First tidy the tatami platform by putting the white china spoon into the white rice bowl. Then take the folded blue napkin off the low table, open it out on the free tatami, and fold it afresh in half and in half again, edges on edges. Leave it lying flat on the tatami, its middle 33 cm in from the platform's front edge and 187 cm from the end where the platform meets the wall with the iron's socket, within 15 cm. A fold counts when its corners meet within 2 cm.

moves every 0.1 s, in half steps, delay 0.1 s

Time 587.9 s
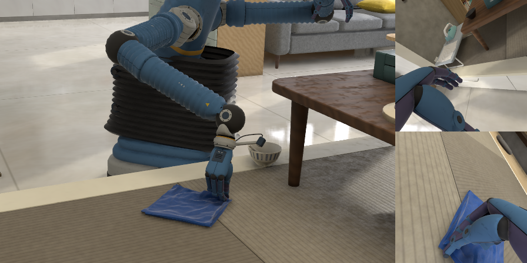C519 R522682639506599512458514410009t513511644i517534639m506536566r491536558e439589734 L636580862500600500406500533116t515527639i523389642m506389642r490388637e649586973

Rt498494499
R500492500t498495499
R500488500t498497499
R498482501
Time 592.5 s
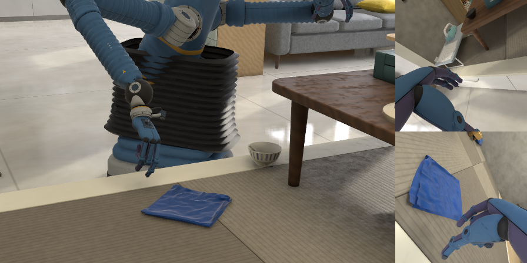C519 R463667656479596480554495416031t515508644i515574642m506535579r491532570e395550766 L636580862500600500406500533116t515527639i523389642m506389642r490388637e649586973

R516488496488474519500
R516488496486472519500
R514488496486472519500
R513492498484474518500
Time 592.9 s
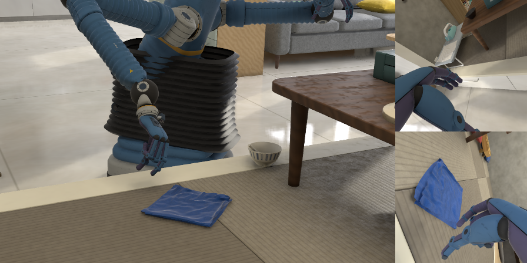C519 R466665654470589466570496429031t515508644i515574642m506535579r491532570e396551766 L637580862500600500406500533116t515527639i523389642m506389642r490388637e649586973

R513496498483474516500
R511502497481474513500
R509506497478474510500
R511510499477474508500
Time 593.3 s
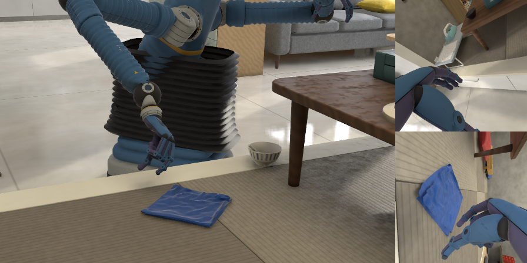C519 R469664652468580450583498444031t515508644i515574642m506535579r491532570e394554766 L636580862500600500406500533116t515527639i523389642m506389642r490388637e649586973

R511510499477474506500
R509510497477474508500
R509510497477472508500
R509510497477472508500
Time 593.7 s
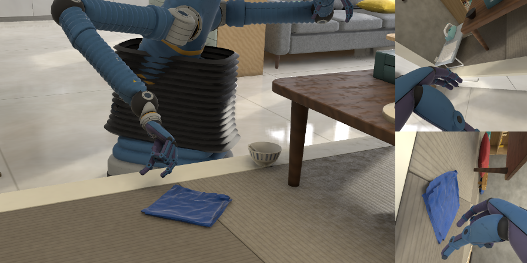C519 R472667650475569432592495462031t515508644i515574642m506535579r491532570e387567769 L636580862500600500406500533116t515527639i523389642m506389642r490388637e649586973

R507510496477474506500
R507510496477474506500
R507512496477474506500
R508512494477474508500
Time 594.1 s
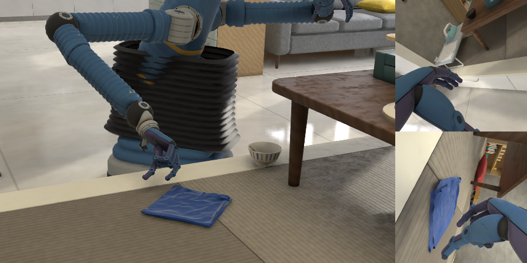C519 R474669648487555418598495481031t515508644i515574642m506535579r491532570e380584773 L636580862500600500406500533116t515527639i523389642m506389642r490388637e649586973

R508510494477474508500
R506508495479476506500
R504506499486484504500
R502502501493492502500
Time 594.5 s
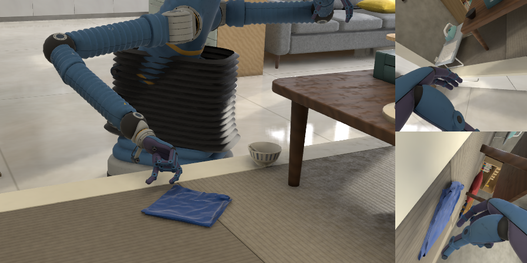C519 R477671646500541409600499500031t515508644i515574642m506535579r491532570e376603778 L636580862500600500406500533116t515527639i523389642m506389642r490388637e649586973

hold
hold
hold
R499492498502502499500t499503500i500497500m500499502
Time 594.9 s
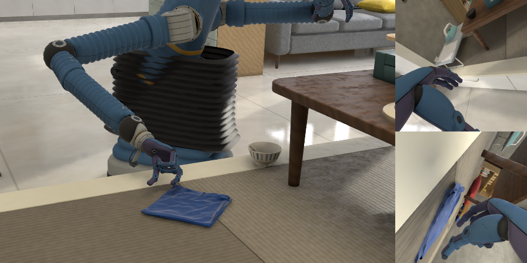C519 R477672646503538408600500504031t515508644i515574642m506535579r491532570e376608780 L637580862500600500406500533116t515527639i523389642m506389642r490388637e649586973

R498488493509506498500t499506500i500493500
R496484486516512496500t499510500i500490500
R495480482523516494500t499512500i500489500
R495480482525516495500t499512500i500490500
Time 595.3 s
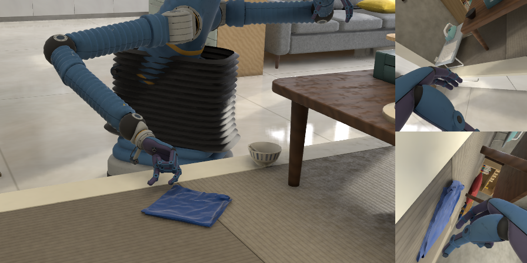C519 R477671645500543410600499499023t516513644i515567642m506536579r491532570e378600776 L636580862500600500406500533116t515527639i523389642m506389642r490388637e649586973

R495480482524516497500t499511500i500495500
R497480482522516496500t499505500i500495500
R499482483520516496500t499501500i500499500
R496482484520514496500t499503500i500495498m501499499r500500499
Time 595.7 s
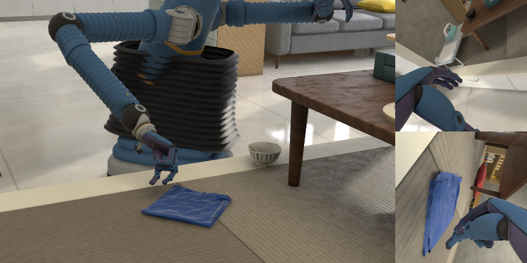C519 R476669641492559419599496487007t516525645i515559643m506535580r491532570e386579768 L636580862500600500406500533116t515527639i523389642m506389642r490388637e649586973

R496482484520514498500t499500500i500498500m501499501r500499500
R496482486518514497500t499503499i500498500
R496484486516512496500t498503500i500498499m500499499r500500499
R496486486516512496500t498505500i500496499m500499497r500501497
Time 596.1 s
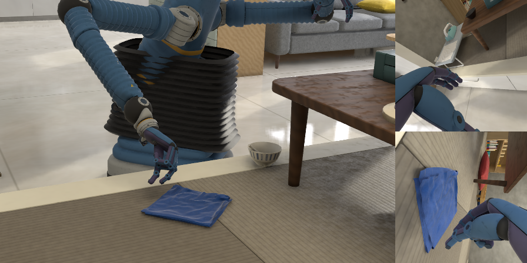C519 R475667638485570430597497477005t517525644i515556642m506535580r491531570e396563761 L637580862500600500406500533116t515527639i523389642m506389642r490388637e649586973

R498486487518512497500t498502499i499500500m500499501r500500501
R496486486518512497500t499503499i500499500m500499501r500500501
R496486486516512496500t499500499i500502501m500499503r500500502
R494486484516512496500
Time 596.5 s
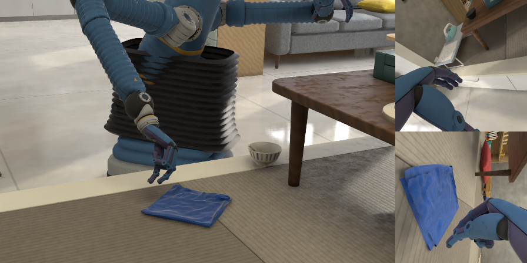C519 R474665635482578441595498468001t516528644i515554642m506535580r491531570e408550757 L637580862500600500406500533116t515527639i523389642m506389642r490388637e649586973

R496490484516514494500
R496494480519516491500
R492500477522518488500t499499499m500500501
R491506474523522486500e582496462
